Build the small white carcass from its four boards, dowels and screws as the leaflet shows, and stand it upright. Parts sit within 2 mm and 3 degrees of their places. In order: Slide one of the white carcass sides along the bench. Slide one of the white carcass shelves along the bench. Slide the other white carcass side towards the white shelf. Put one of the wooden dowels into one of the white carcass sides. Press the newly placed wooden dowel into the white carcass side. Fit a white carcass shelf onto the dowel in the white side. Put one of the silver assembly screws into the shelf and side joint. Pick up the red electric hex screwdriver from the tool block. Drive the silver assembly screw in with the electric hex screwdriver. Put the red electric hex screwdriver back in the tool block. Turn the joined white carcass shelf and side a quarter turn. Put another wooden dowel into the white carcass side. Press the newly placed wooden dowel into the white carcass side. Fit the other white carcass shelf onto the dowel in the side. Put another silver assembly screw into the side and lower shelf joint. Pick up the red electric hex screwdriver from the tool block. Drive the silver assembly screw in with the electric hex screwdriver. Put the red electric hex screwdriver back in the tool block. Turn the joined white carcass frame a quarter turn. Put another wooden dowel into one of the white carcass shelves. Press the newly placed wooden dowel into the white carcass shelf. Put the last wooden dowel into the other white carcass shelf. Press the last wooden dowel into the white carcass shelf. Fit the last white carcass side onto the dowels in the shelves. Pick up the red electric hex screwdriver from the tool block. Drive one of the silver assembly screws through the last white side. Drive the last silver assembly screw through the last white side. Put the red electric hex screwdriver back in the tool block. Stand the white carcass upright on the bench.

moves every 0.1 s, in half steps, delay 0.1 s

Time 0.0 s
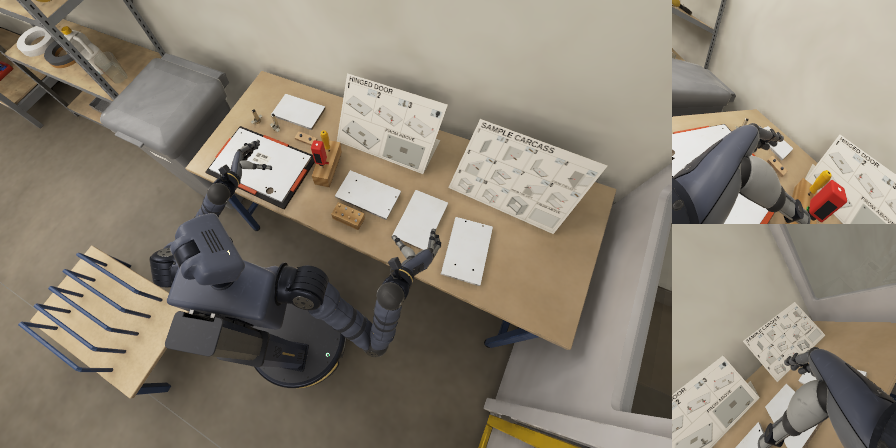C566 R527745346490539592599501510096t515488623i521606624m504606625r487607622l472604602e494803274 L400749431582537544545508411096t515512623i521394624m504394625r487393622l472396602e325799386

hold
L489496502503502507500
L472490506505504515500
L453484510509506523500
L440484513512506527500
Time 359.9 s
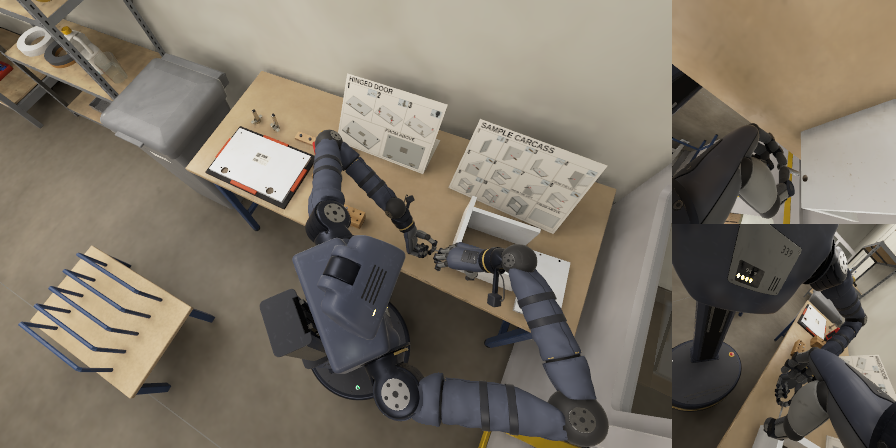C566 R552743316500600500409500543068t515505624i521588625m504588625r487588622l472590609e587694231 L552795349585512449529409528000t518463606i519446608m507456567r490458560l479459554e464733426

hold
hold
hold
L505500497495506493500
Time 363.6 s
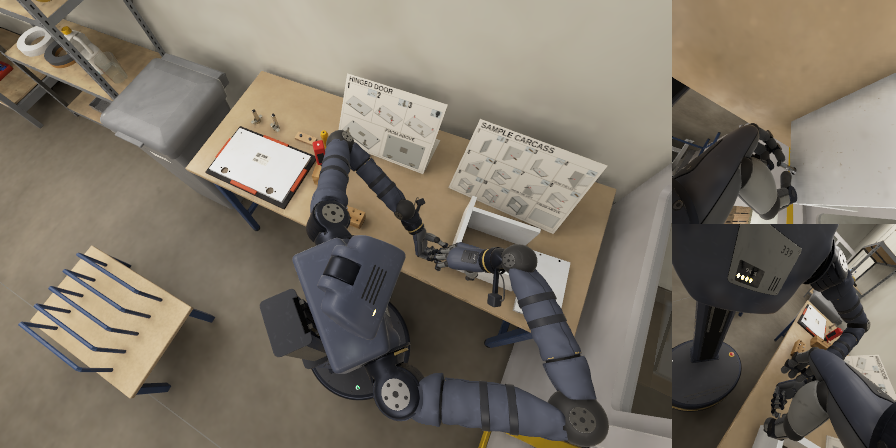C566 R552743316500600500409500543068t515505624i521588625m504588625r487588622l472590609e587694231 L559795346583505444526408530009t517471607i518437608m507456569r490459561l479460555e472734426

Lm500500504r500500502l500500503
Lr500500502l500500502
hold
hold
L493500503r500501501l500500501
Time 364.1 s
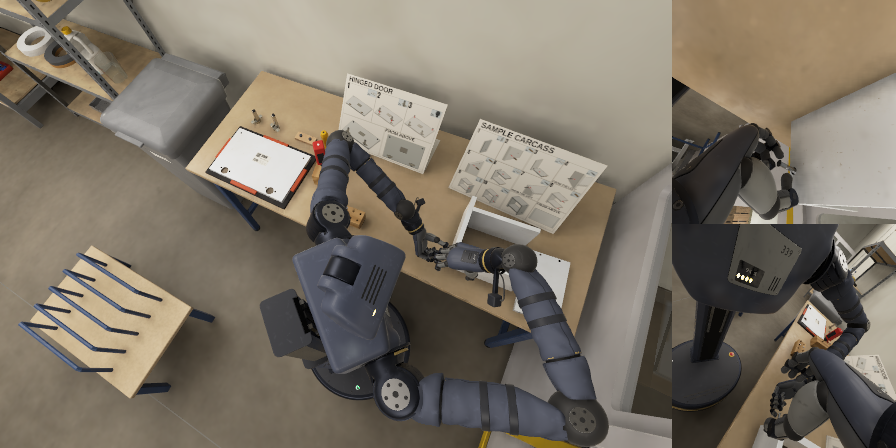C566 R552743316500600500409500543068t515505624i521588625m504588625r487588622l472590609e587694231 L559795346583505444526408530012t518472607i518434608m507456574r490459565l479461559e472734426

L486500507
L482498508r500501501
L479498510
L473500512
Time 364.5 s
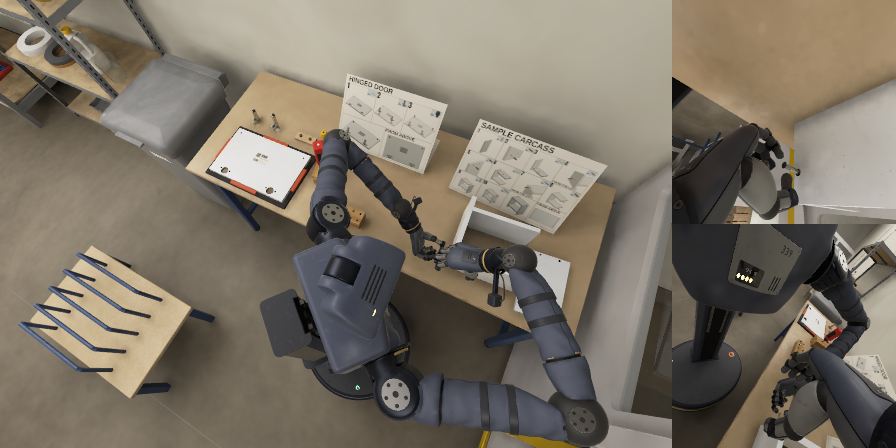C566 R552743316500600500409500543068t515505624i521588625m504588625r487588622l472590609e587694231 L556795347583505444526408530012t518472607i518434608m507456574r490460566l478461560e470733426

L470500514
L482500508
hold
hold
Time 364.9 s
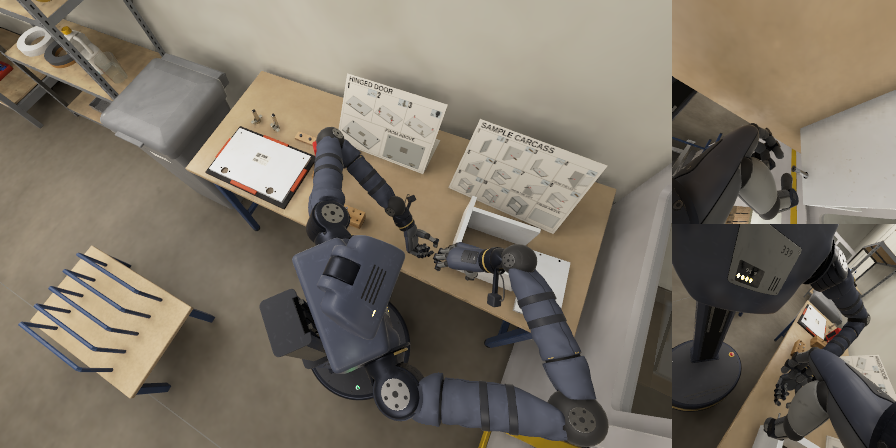C566 R552743316500600500409500543068t515505624i521588625m504588625r487588622l472590609e587694231 L551795349583505444526408530012t518472607i518434608m507456574r490460566l478461560e465731427

L500500500
hold
hold
hold
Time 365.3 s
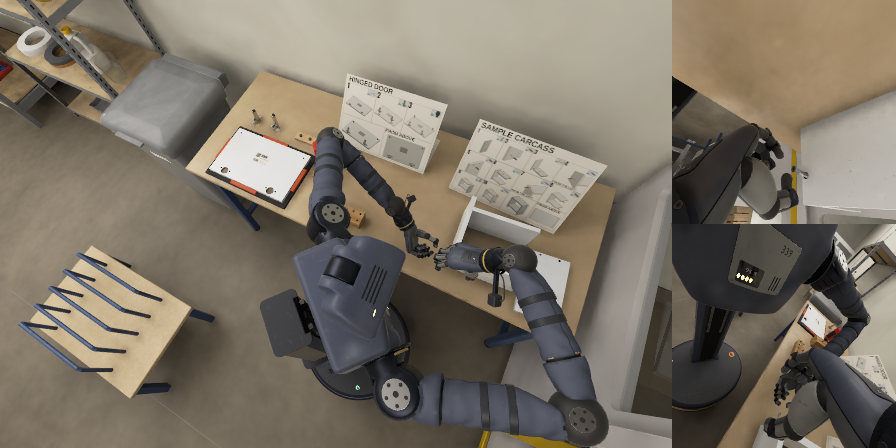C566 R552743316500600500409500543068t515505624i521588625m504588625r487588622l472590609e587694231 L551795349583505444526408530012t518472607i518434608m507456574r490460566l478461560e465730427

Lt500503504i499496506m499500504r500500501
Lt500513514i499484515m499499521r500502512l501501504
Lt501526517i501470516m498478542r498488541l501500525
Lt499533511i503468508m498445544r497461553l497476545
Lt499526503i505480501m499447527r497436539l492442538
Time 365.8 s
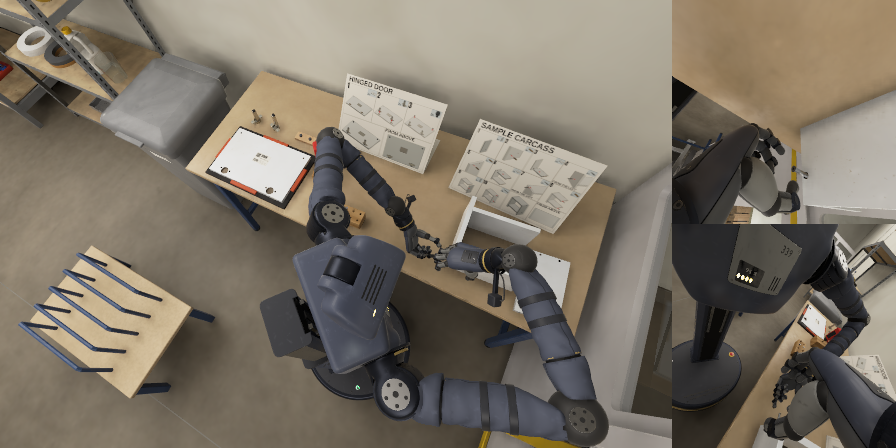C566 R552743316500600500409500543068t515505624i521588625m504588625r487588622l472590609e587694231 L551795349583505444526408530036t518486620i516415623m505453599r490462584l480463568e465730427

Lt497514499i503492499m500461507r500452515l492439515
Lt498505499m500483500r501476500l496463498
Lr500488498l500487495
L496498501502500500500t499496501i500507501m500505500r500499498l501509504
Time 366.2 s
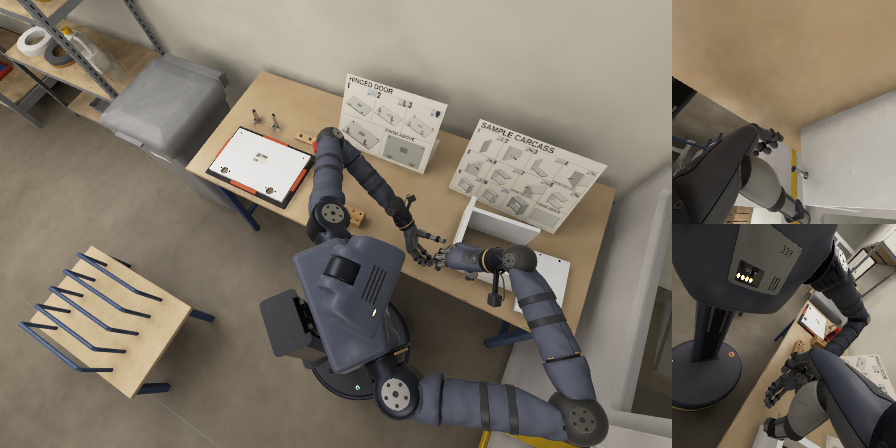C566 R552743316500600500409500543068t515505624i521588625m504588625r487588622l472590609e587694231 L551795349583505444526408530096t516512623i521394624m504396626r488401623l471401605e465730427

L476496517503498503500t500489501i500511501m500511500r500509499l501505503
L451492536507496506500t500488501i500513501m500511500l500504502
L433488553509496506500t500488500i500511500m500511500r500511500l500503501
R498498500 L427484562511496505500t500496501i500502500m500501500r499505500
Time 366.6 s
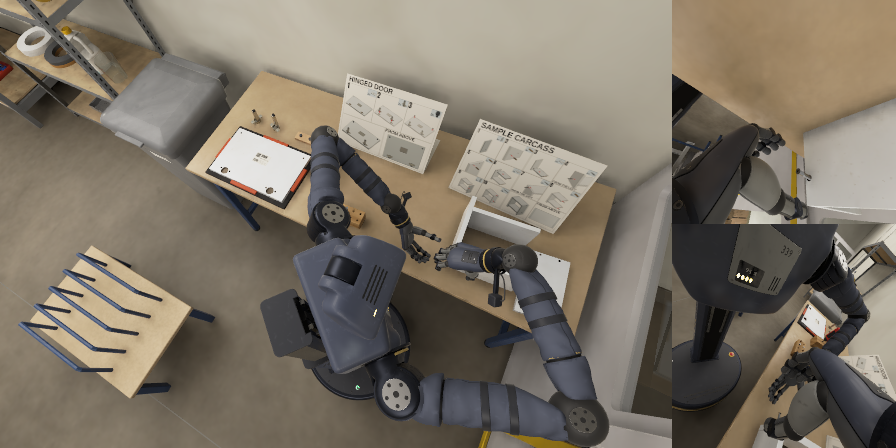C566 R552744316500600500409500543068t515505624i521588625m504588625r487588622l472590609e587694231 L546794353583509446528408528082t515502625i521406626m504404626r488406621l472406607e457727427

L426480566511496505500t501479500i500510500m500506499r500505500l500503501
L430480569511496505500t500497500i500499500m500501500r500502500
L431478571510496502500t501482499i500509500m500506500
L431476573510496502500t499507499i500498499m500502500e397460449
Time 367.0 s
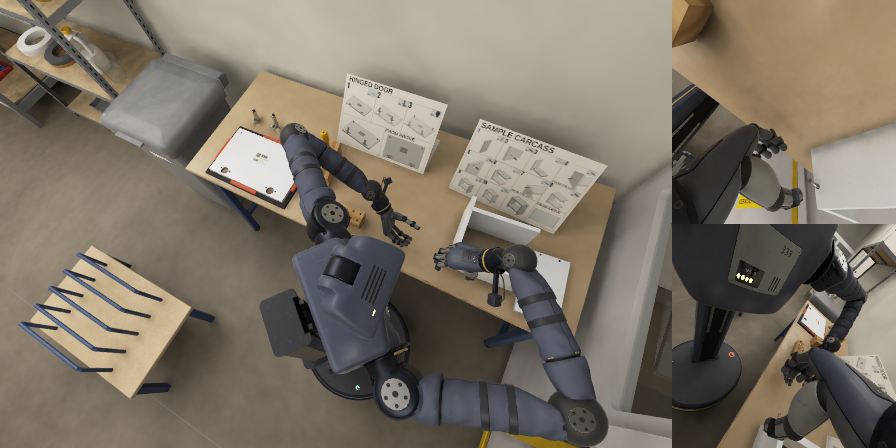C566 R552743316500600500409500543068t515505624i521588625m504588625r487588622l472590609e587694231 L529791368585517449531407521059t516487625i521415626m504411625r488412621l473412610e434717422

L433472573509498504500m500502500
L435470572509498504500
L437468574511496506500
L437466572510496508500t500501500
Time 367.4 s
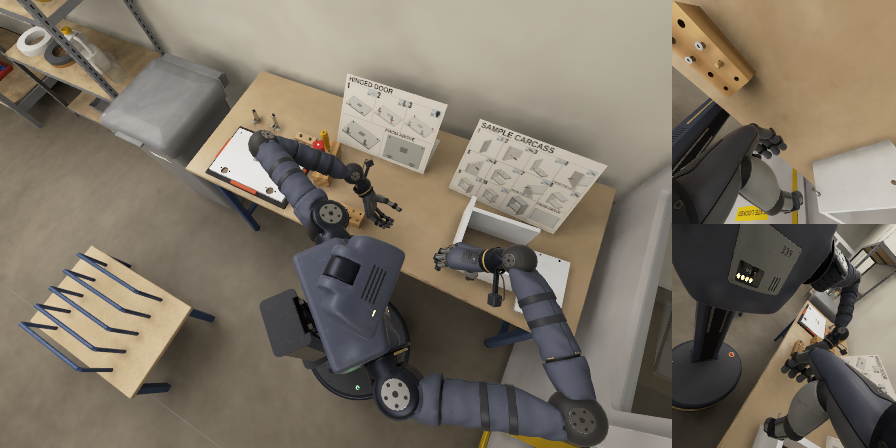C566 R552743316500600500409500543068t515505624i521588625m504588625r487588622l472590609e587694231 L514785384585523453533407515064t515492624i521413625m504413625r488412622l473413610e413709410

L437464570510496510500e449482444
L437462570512496513500e454480447
L436458570513494517500e467476454
L434456567512492521500e476472460
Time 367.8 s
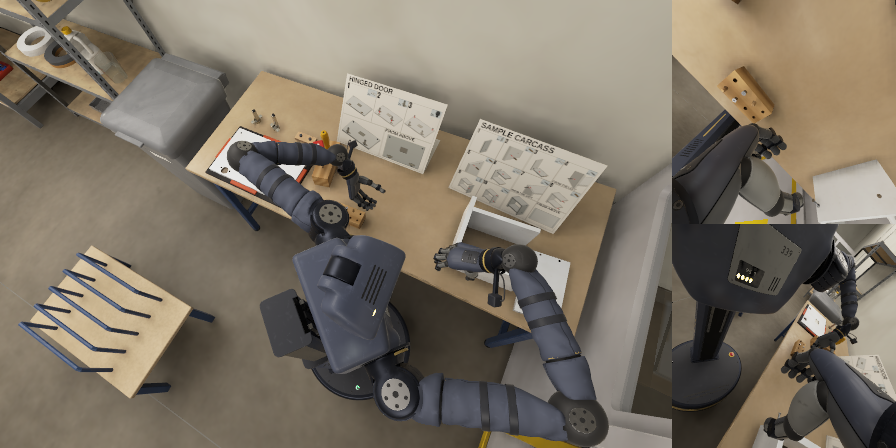C566 R552743316500600500409500543068t515505624i521588625m504588625r487588622l472590609e587694231 L500777400584533458540409508065t515493624i521413625m504413625r488412622l473413610e401703397

L434456565511492525500e483470468
L437454562512490529500
L440456557512490531500
L444460551512490531500
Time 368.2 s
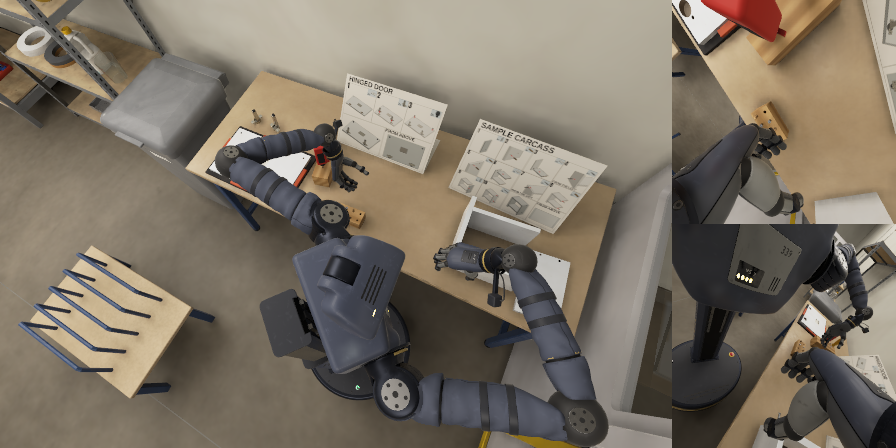C566 R552743316500600500409500543068t515505624i521588625m504588625r487588622l472590609e587694231 L485768415579552467556417504065t515493624i521413625m504413625r488412622l473413610e398696389

L447464546511488533500
L450466542511488533500
L455470539509488533500
L457474536509490533500
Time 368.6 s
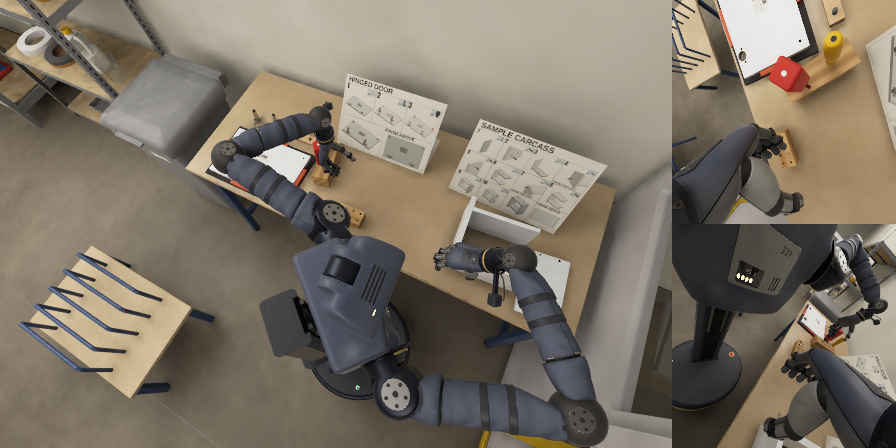C566 R552743316500600500409500543068t515505624i521588625m504588625r487588622l472590609e587694231 L472760425565573478575434503065t515493624i521413625m504413625r488412622l473413610e399688387

L462478533509490533500e522476513
L462480533507488534500
L464484533507488534500
L466488533507490532500
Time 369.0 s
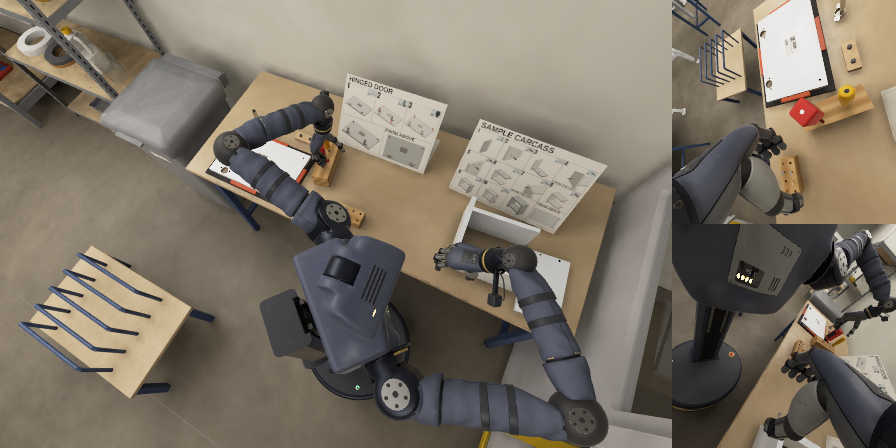C566 R552743316500600500409500542068t515505624i521588625m504588625r487588622l472590609e587694231 L462755433546588488589455506065t515493624i521413625m504413625r488412622l473413610e404682390

L468492532507490532500
L470496532507490534500
L471502537507490534500
L475508540505490534500
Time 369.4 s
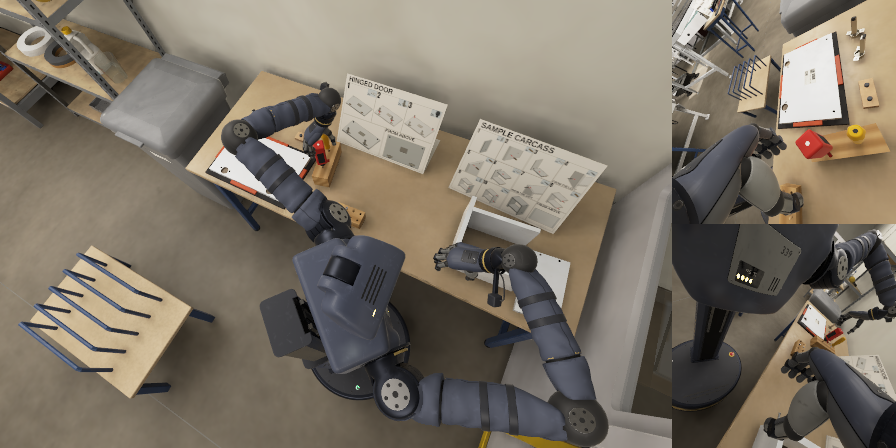C566 R552743316500600500409500543068t515505624i521588625m504588625r487588622l472590609e587694231 L454754441523597495597478512065t515493624i521413625m504413625r488412622l473413610e411677395

L477512538504490529500
L483514533503492523500
L490510518501496515500e524502522
hold
